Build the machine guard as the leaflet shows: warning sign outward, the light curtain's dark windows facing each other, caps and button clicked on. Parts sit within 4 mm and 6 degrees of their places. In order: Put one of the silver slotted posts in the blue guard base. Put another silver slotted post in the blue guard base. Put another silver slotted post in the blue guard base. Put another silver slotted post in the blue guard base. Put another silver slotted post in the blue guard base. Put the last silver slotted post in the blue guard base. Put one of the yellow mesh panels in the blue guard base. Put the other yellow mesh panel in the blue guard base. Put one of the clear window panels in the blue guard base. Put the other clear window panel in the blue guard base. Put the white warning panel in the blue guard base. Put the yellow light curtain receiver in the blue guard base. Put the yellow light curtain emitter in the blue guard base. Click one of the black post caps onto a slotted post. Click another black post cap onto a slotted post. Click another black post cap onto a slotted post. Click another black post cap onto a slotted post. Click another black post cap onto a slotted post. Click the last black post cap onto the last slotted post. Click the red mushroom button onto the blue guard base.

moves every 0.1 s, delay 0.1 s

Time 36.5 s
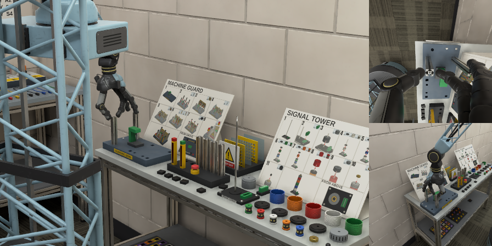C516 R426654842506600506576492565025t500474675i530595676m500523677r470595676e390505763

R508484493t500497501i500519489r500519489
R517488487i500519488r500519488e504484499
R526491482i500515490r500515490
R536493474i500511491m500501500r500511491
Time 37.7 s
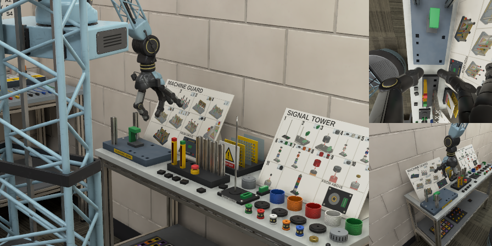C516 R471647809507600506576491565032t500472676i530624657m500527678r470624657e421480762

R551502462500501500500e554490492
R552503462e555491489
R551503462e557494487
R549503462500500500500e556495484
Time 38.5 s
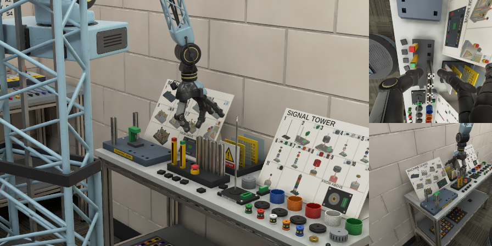C516 R510649779507600506576490565032t500472676i530624657m500527678r470624657e465474752

R512500491
R505500496
R502500499
hold
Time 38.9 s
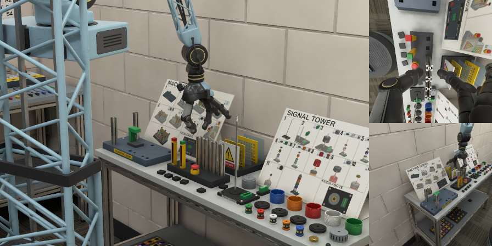C516 R514649776507600506576490564032t500472676i530624657m500527678r470624657e472473749

hold
R500505500
R500511500
R500517500
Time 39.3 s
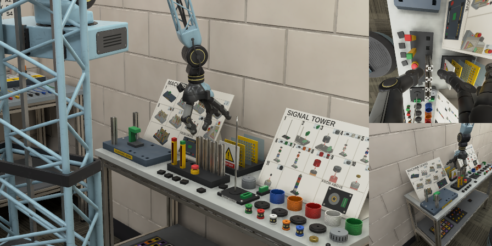C516 R514651776508600506576490564032t500472676i530624657m500527678r470624657e472474749

R500520500t500501500m500499500
R499519499t500504500m500495500
R500514500t500508500m500492500
R500507500t500501500m500499500
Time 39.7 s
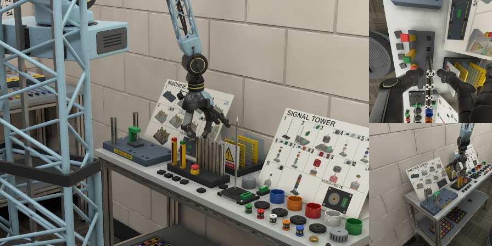C516 R514658776507600506576491564028t500473675i530624657m500524678r470624657e474481750

Rt500506498i500498502m500490497r500498502
Rt500501500i500501500m500499500r500501500
Rt500504501m500496501
Rt500502500i500500501m500496499r500500501
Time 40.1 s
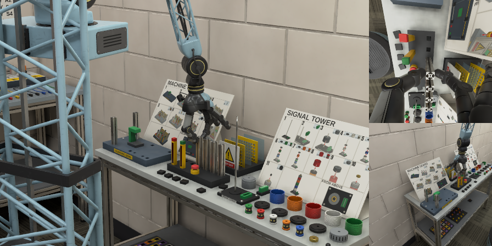C516 R514659776508600506576490564019t500477675i530625657m500519677r470625657e475482750

Rt500511496i500495504m500481492r500495504
R500499500t500519491i500492507m500469484r500492507
R500495500t500520491i500490508r500490508
R500489500t500522490i500493505m500468484r500493505
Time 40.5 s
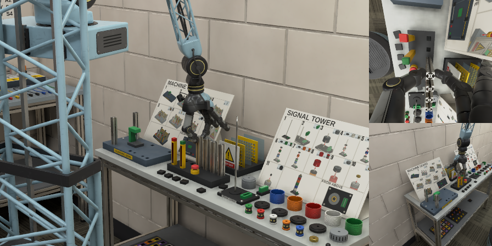C516 R514659776507600506576490564014t500480675i530617664m500517677r470617664e475482750

R500481500i500494504m500467483r500494504
R500476501i500497502r500497502
R498477503
R495480507
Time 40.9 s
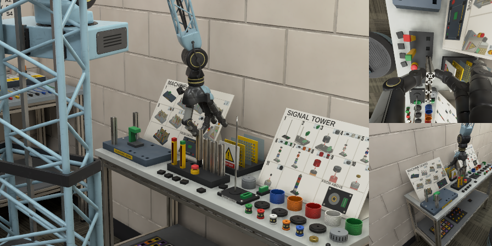C516 R514651776508599507576490564013t500480675i530605672m500516677r470605672e474476749

R489484515
R484486523
R478489531e459501516
R473490539e452505518
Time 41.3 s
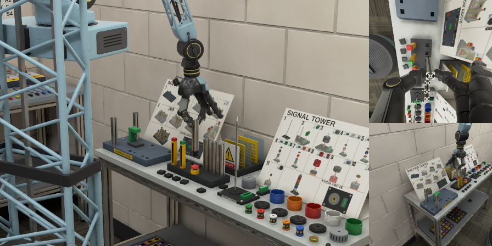C516 R509645783507600506576490564013t500480675i530605672m500516677r470605672e465471751

R468493546e448510518
R465494551e447514517
R463495554e448517515
R462496554e451520513
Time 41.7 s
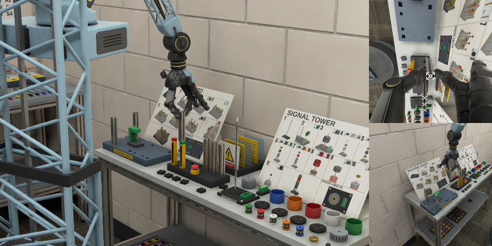C516 R496642803507600506576491564013t500480675i530605672m500516677r470605672e444475759

R462498553
R463499552
R467500549
R471501543
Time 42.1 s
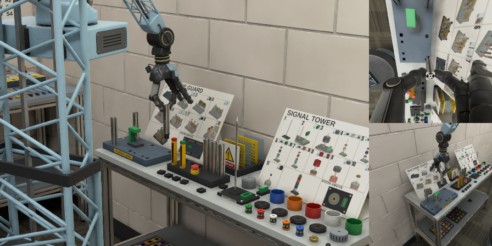C516 R480641825507600506576491564013t500480675i530605672m500516677r470605672e426484763

R476502534
R481503526
R488504518
R493506511
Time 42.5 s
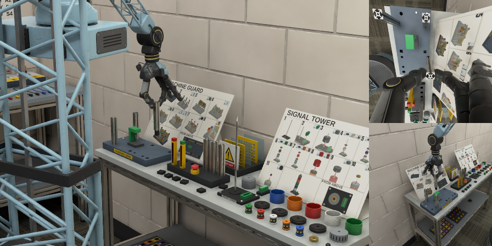C516 R470642839507600506576491564013t500480675i530605672m500516677r470605672e418493765

R497508505
R499508501e498508501
hold
hold
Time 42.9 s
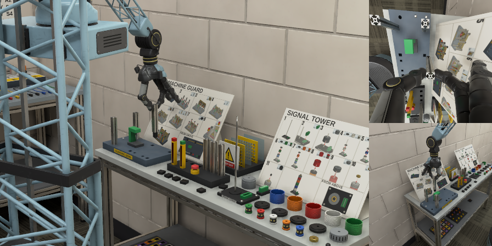C516 R469645841507600506576491564013t500480675i530605672m500516677r470605672e416498766

R501499500
R501500500
R500501500t500522490i500502498m500468484r500502498
R497505498499500500500
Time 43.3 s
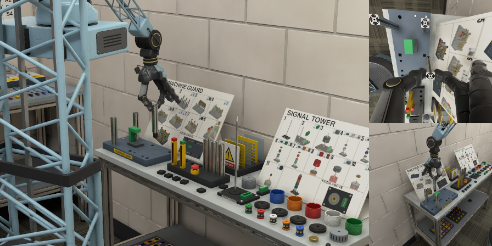C516 R469645841507600506576490564013t500480675i530605672m500516677r470605672e417498766

R495509496
R494514495499501501500
R494515496499501501500
R497514497
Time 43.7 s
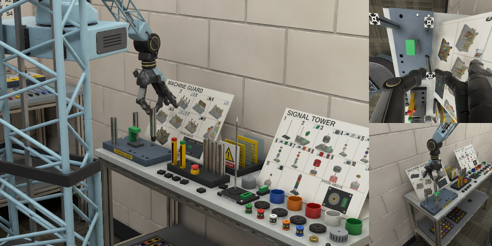C516 R467650839507600505577492564013t500480675i530601674m500516677r470601674e416501766

R499512499
R500512499
R500514499
R500513499
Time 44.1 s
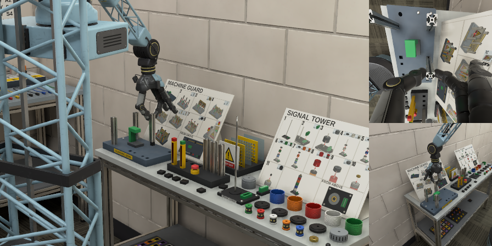C516 R467655839506600504577492564013t500480675i530601674m500516677r470601674e417505767

R500511500
R500506500
hold
hold
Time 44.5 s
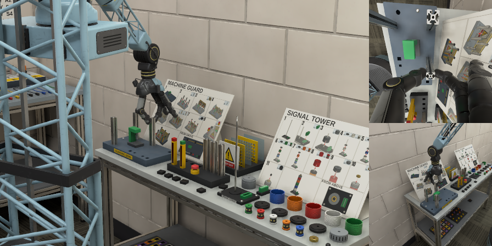C516 R467659839506600504577492564013t500480674i530601674m500517677r470601674e417509767

hold
Rt500511496i500503498m500483494r500503498
R500500500t500501500i500501500m500499500r500501500
Rt500499500m500501500
R500500499499500500500
Rt500499499m500500499
R500499500t500499500m500500499
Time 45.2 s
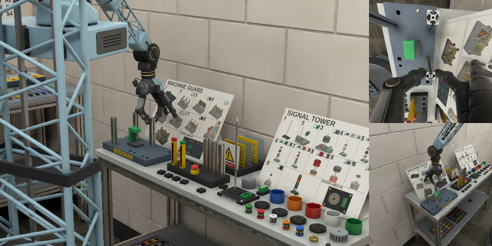C516 R466659839506600504577493564018t500478675i530602674m500519677r470602674e417509767

R501495500t500496500i500504498m500504500r500504498
R501490500t500496500m500504500
R500484500
R500481499t500497501i500509494m500503501r500509494
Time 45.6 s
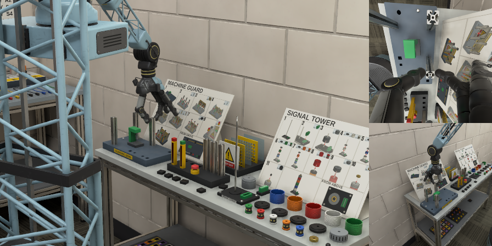C516 R467657839506600504577493564023t500476675i530605672m500522677r470605672e417507767

R503481496t500497501i500515489m500504501r500515489
R508485491i500512491r500512491
R515489482e505482498
R522492472500500500500t500498500i500505496r500505496e510480498
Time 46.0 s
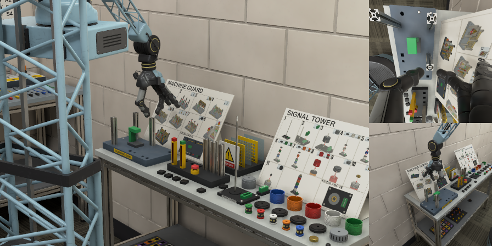C516 R468650837507600504577492564030t500473676i530614666m500526678r470614666e417500766

R530494461
R536496453
R540498449500500500500i500511491r500511491
R540499449
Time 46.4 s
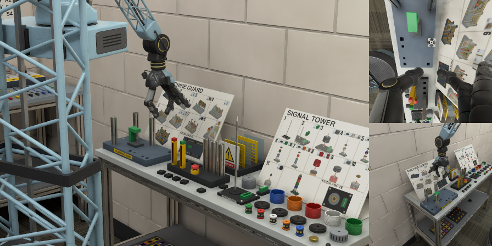C516 R479647822507600504577492564032t500471676i530615665m500526678r470615665e425490765

R539500449500499500500e544478490
R539501448e547481488
R539502448500500500500e551483485
R539502449e555484481
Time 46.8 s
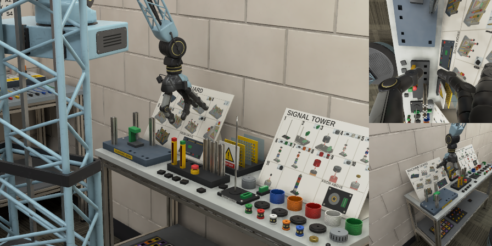C516 R496647801507600505576491565032t500471676i530623658m500526678r470623658e444480760

R539503449501500500500e557487478
R538502451e556490476
R533503456e549493477
R526502466e539495480
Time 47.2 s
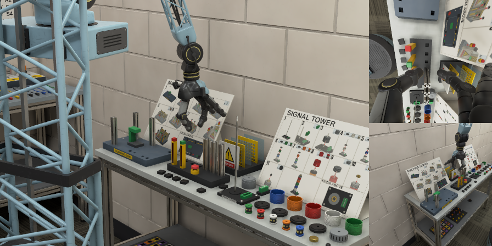C516 R514649777508599507576490565032t500471676i530624658m500526678r470624658e473473749

R517502477
R510501486
R505500494
hold
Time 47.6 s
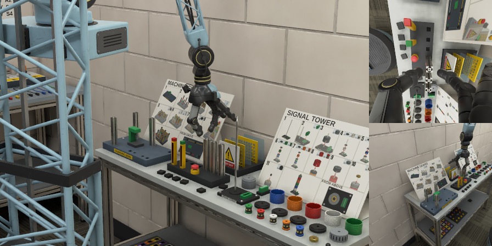C516 R521649769508599507576490565032t500471676i530624658m500526678r470624658e480472744

hold
R500505500
R500511500
R500517500499500501500
